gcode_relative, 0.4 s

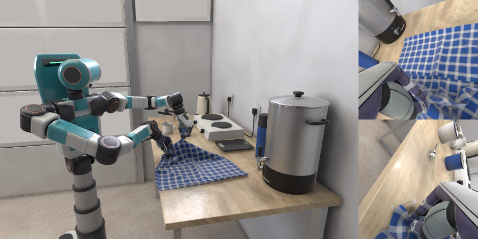R 299 377 908, 47 11 -88, -44 89 -12, 0, tips 15 41 123, 21 52 120, 4 50 124, -12 48 119, -28 50 106. L 392 415 1018, -21 -1 -98, -97 -8 21, 0, tips 15 -40 123, 21 -53 121, 2 -48 123, -13 -48 119, -28 -50 106. Camera 1087 -608 1478, -56 78 -28, 82 57 -2

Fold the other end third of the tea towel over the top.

T1 G91 G1 X-0.5 Y-31.7 Z6.8 A-7.8 B-10.4 C4.7 S0.0
T2 G91 G1 X8.5 Y-21.2 Z-12.4
